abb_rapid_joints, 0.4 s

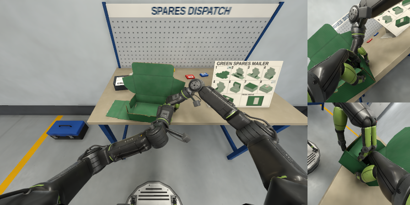R joints 58 32 -53 80 91 -77 -53, 513 -106 36, 0 3 -100, 1 100 3, 5, tips 13 37 124, 21 57 125, 4 56 124, -12 55 121, -28 56 109. L joints 35 9 -66 117 -19 -79 55, 455 -87 80, 50 -17 -85, -81 25 -53, 42, tips 15 -16 124, 21 -75 125, 4 -70 124, -13 -68 121, -28 -70 109. Torso joints 441. Base. Head 0 45. Camera 103 -1 533, 71 0 -71, 0 -100 0
T_ROB_R: MoveAbsJ [57.7,31.9,-53.4,80.1,90.5,-77.2,-53.4], vmax, fine, tool0;
T_ROB_R: g_MoveTo 4.9;
T_ROB_R: Set_thumb [12.7,36.7,123.8];
T_ROB_R: Set_index [20.9,57.2,124.6];
T_ROB_R: Set_middle [3.5,56.0,123.9];
T_ROB_R: Set_ring [-12.4,54.9,120.8];
T_ROB_R: Set_little [-27.8,56.0,109.5];
T_ROB_L: MoveAbsJ [35.0,8.7,-66.0,116.8,-18.8,-79.5,55.1], vmax, fine, tool0;
T_ROB_L: g_MoveTo 42.0;
T_ROB_L: Set_thumb [15.1,-15.9,123.9];
T_ROB_L: Set_index [21.3,-75.2,125.4];
T_ROB_L: Set_middle [4.4,-70.5,124.4];
T_ROB_L: Set_ring [-12.6,-67.8,121.4];
T_ROB_L: Set_little [-27.7,-70.3,109.5];
Set_torso [441.2];
Set_base [0.0,0.0,0.0];
Set_head [0.0,45.1];

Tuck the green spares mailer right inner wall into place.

T_ROB_R: MoveAbsJ [57.6,32.0,-53.4,80.6,90.8,-77.5,-53.2], vmax, fine, tool0;
T_ROB_R: g_MoveTo 0.0;
T_ROB_R: Set_thumb [16.8,50.0,119.6];
T_ROB_R: Set_index [20.5,48.1,120.9];
T_ROB_R: Set_middle [3.8,53.1,122.6];
T_ROB_R: Set_ring [-13.2,54.8,120.4];
T_ROB_R: Set_little [-27.8,55.0,109.5];
T_ROB_L: MoveAbsJ [34.4,9.3,-66.1,115.6,-18.9,-78.5,55.5], vmax, fine, tool0;
T_ROB_L: g_MoveTo 22.1;
T_ROB_L: Set_thumb [15.1,-23.9,123.9];
T_ROB_L: Set_index [20.7,-69.7,124.4];
T_ROB_L: Set_middle [4.3,-70.5,124.6];
T_ROB_L: Set_ring [-12.6,-67.7,121.4];
T_ROB_L: Set_little [-27.7,-70.1,109.4];
Set_head [-0.1,45.1];
